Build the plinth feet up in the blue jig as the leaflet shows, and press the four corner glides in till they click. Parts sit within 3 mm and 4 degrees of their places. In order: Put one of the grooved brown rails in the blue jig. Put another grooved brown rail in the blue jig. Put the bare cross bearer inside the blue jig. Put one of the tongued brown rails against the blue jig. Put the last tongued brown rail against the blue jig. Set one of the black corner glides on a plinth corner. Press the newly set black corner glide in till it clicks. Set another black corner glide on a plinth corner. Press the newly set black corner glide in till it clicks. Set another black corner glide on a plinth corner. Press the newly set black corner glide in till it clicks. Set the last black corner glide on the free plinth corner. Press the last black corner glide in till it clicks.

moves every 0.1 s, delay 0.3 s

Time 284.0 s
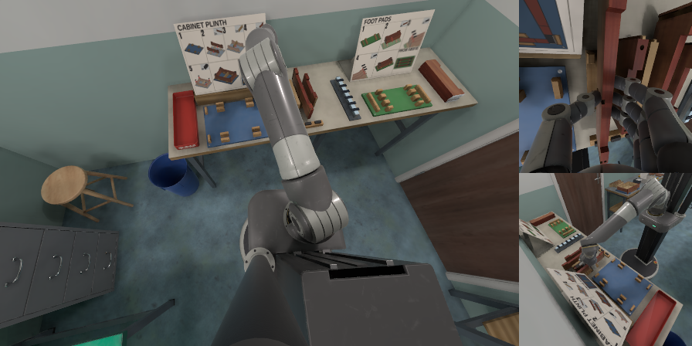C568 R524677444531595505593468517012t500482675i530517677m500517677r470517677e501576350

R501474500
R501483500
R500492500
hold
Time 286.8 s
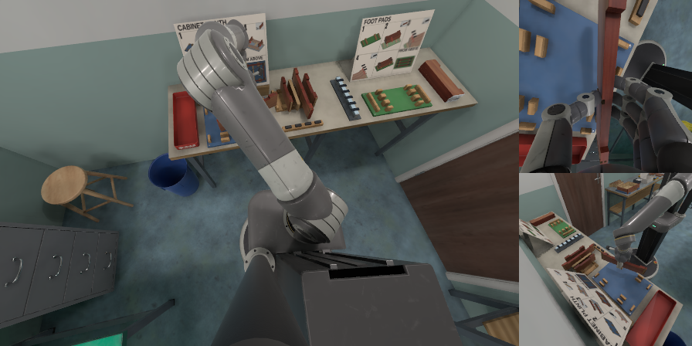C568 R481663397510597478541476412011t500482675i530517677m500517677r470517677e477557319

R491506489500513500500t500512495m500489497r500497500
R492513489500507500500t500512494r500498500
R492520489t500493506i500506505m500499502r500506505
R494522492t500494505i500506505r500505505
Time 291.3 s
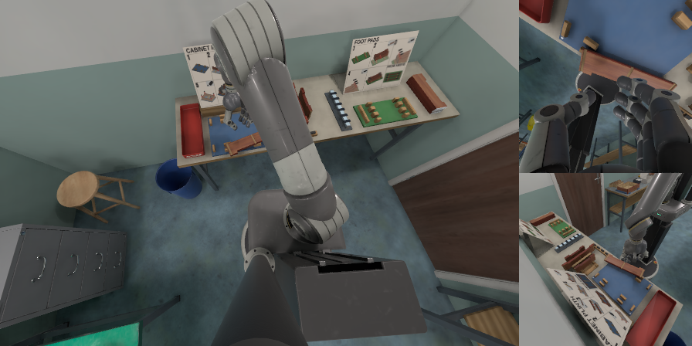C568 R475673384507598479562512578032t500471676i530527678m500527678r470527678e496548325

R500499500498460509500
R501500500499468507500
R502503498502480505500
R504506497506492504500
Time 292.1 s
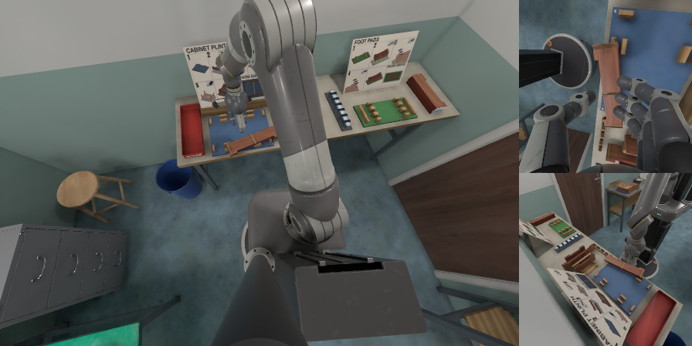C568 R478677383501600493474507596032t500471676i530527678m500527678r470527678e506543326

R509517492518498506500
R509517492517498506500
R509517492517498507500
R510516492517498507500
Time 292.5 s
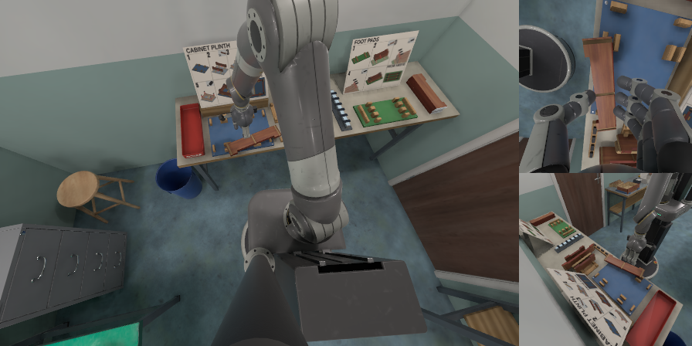C568 R482685380492598519471479594033t500471676i530527678m500527678r470527678e509537319

R510516492517498506500
R508516492517498506500
R508516493516498506500
R509516494516498505500
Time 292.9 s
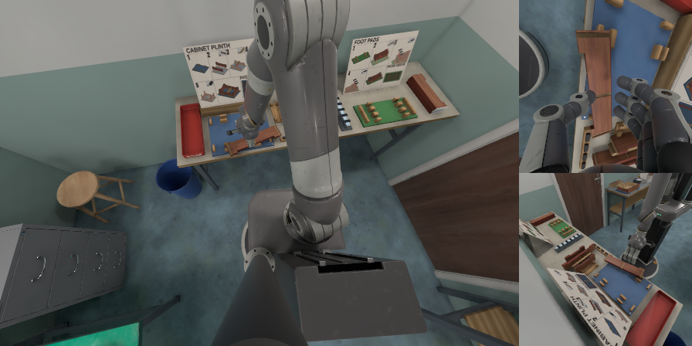C568 R486692377482589543471454584033t500471676i530527678m500527678r470527678e511537320

R508515494516498505500
R506514495515498506500
R506513496515498506500
R506515497515498505500
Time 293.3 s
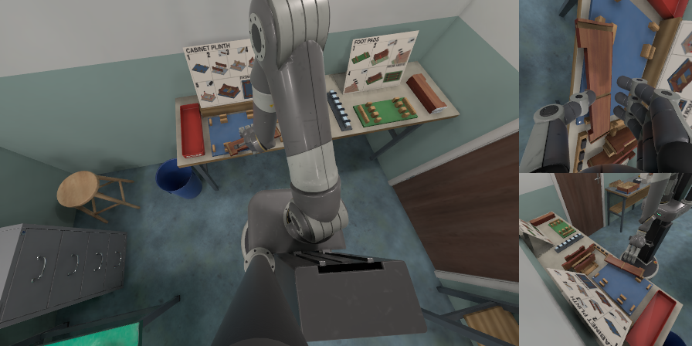C568 R489699375474575561473433569033t500471676i530527678m500527678r470527678e508546330

R505518497514499505500
R504521498514500506500
R503523500513500507500
R502521500511500506500
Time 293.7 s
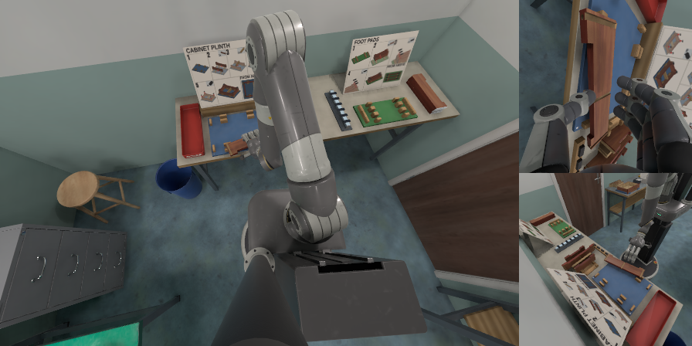C568 R491705374468560573476420555033t500471676i530527678m500527678r470527678e506565345

R501515500508500504500
R500508500505500502500
hold
hold
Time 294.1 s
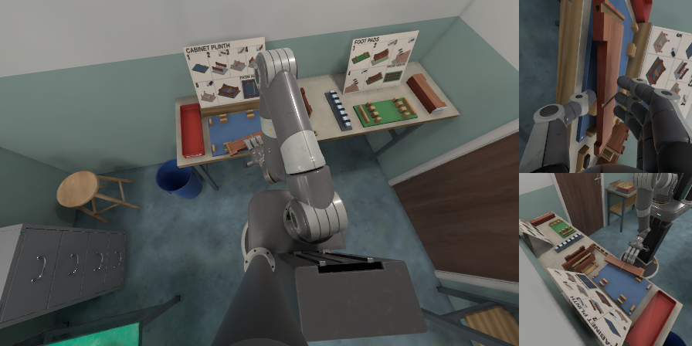C568 R491713374464544582483410541033t500471676i530527678m500527678r470527678e510588358

R501500500
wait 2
R498502503
R496503507
R495502510
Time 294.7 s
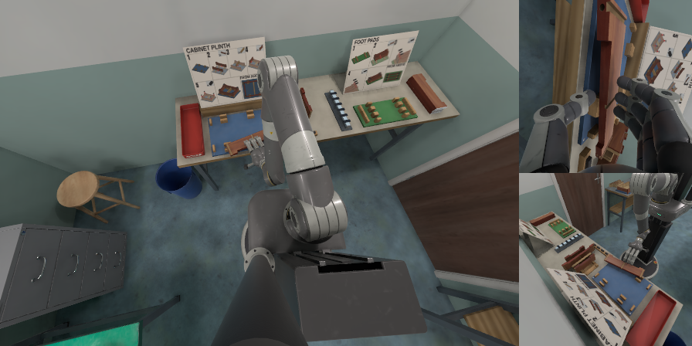C568 R491713374464543582483410540033t500471676i530527678m500527678r470527678e511591359

R495501510
R495500511
R494500511
R495500510
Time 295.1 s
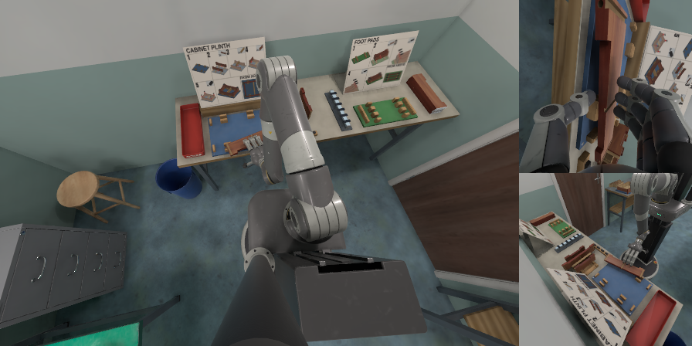C568 R489714378464543583483410540033t500471676i530527678m500527678r470527678e509590358

R496500509
R498499505
R499498501t500502500i500497500m500498500r500498500
R500497500t500503499i500499500m500499500
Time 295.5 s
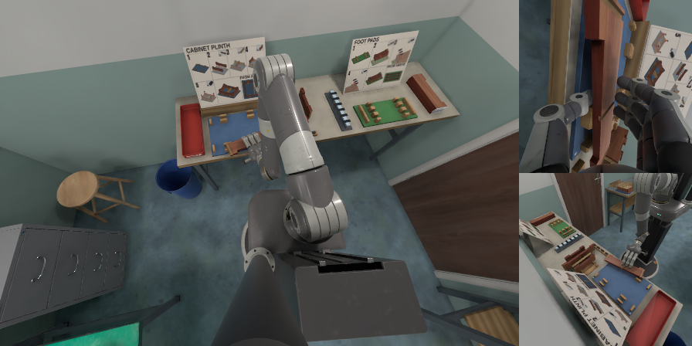C568 R487714383464543583483410540033t500471676i530527678m500527678r470527678e508588357

R500496500t500509498i500497499m500496499r500496499
R500495500t500516495i500493498m500493498r500492498
R500495500t500517494i500492498m500492498r500492498
Rt500517492i500492497m500492497r500492497
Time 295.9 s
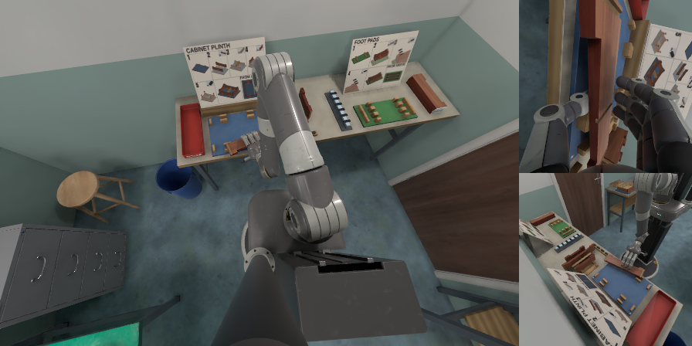C568 R487713383464543582483410540029t500473675i530526678m500525678r470525678e508587356

R500498500t500511495i500493498m500495498
Rt500510496i500494498m500494498r500495498
Rt500512495i500493498m500493498r500495498
Rt500516494i500488497m500489497r500491498
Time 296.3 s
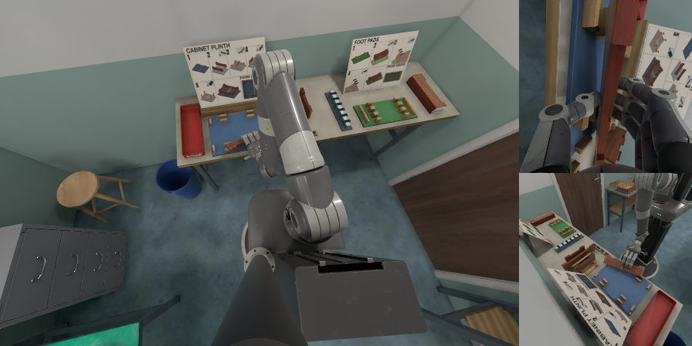C568 R487712383464543582483410540013t500483672i530521676m500520676r470518676e508585356

hold
Rm500489497
Rt500518493i500488497m500489497r500490497
Rm500488496
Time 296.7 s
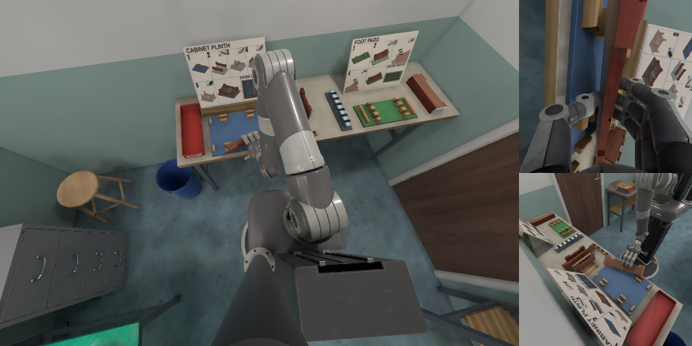C568 R487712383464543582483410540012t500483672i530520676m500519676r470517676e508585356

Rt500519492i500488496
hold
hold
R500496500499500498500
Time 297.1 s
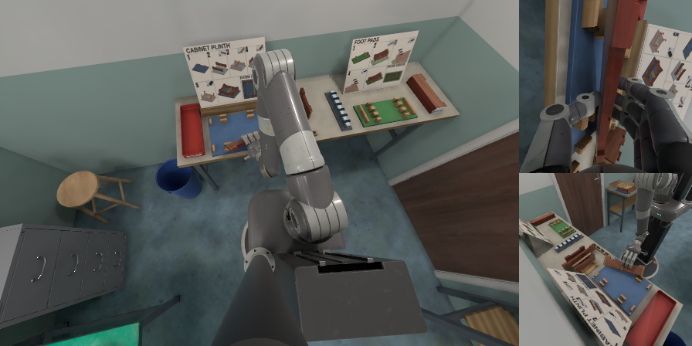C568 R487712383464543582483410540012t500483673i530519677m500518677r470517677e508585356

R500491500499501495500
R499487499499502492500
R499487499498502491500
R499488500498501493500
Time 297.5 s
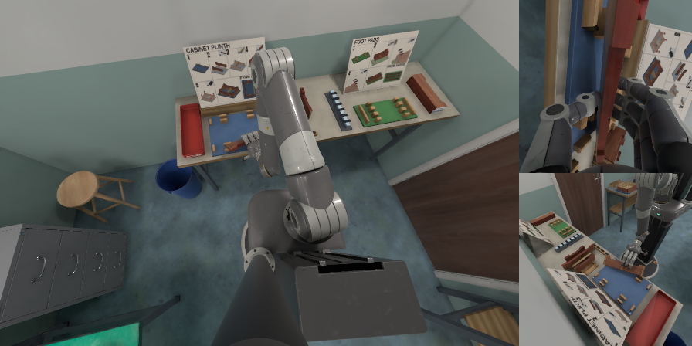C568 R487710383466545582481411541012t500483673i530519677m500518677r470517677e506581354

R500490501499501494500
hold
R499498500
hold
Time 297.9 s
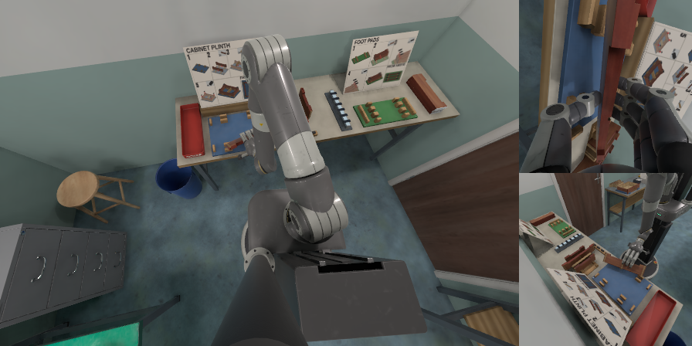C568 R487705383473551581471415544012t500483673i530519677m500518677r470517677e501571347

hold
R498498499497502498500
R495496499493504496500
R491494498490505495500
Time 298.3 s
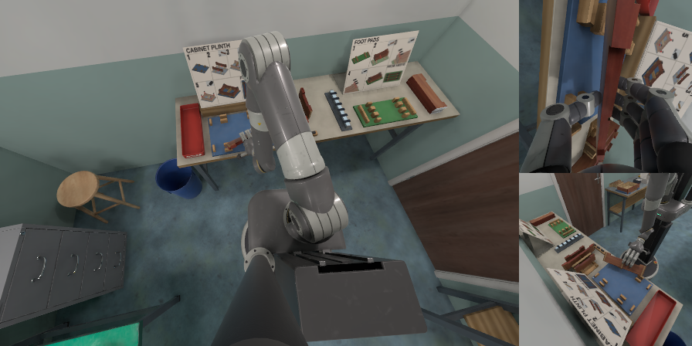C568 R487705383474552581471415545012t500483673i530519677m500518677r470517677e501570347

R490493498488505495500
R490493498486506494500
R489494498486506494500
R488494498486506494500
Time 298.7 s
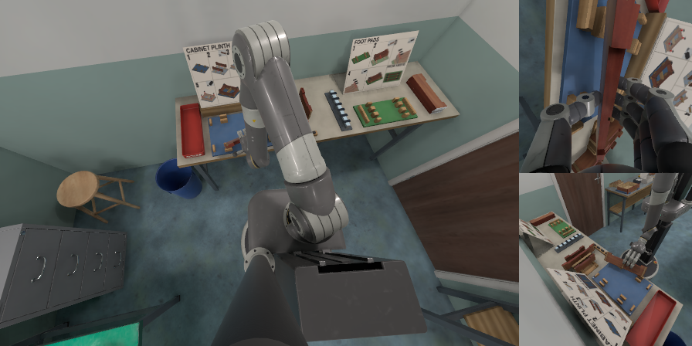C568 R484703383482564575470424558012t500483673i530519677m500518677r470517677e499559338

R489495499486506493500
R490495499487506494500
R490496499488505495500
R493497499491503496500
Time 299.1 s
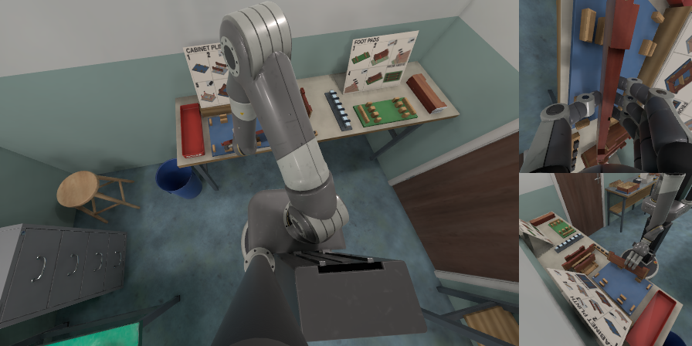C568 R479701382495580560469441575012t500483673i530519677m500518677r470517677e495549326

R496498500494502497500
R498499500496501498500
R499502499496501499500
R502506497495502498500
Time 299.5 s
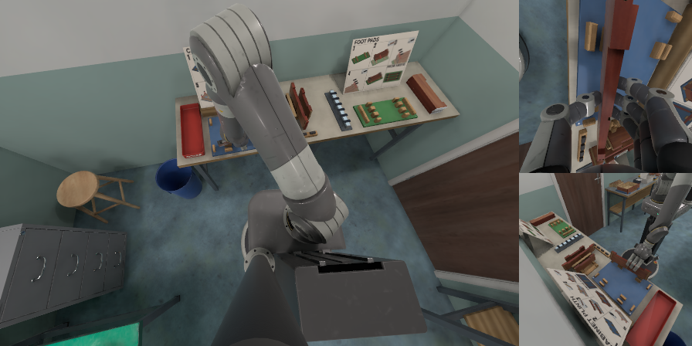C568 R476700381503588548471455584012t500483673i530519677m500518677r470517677e485548316

R501504497496502498500
R493495501e461519463
R491493504496501499500r500489496e458527461
R490496503492502498500e460534466
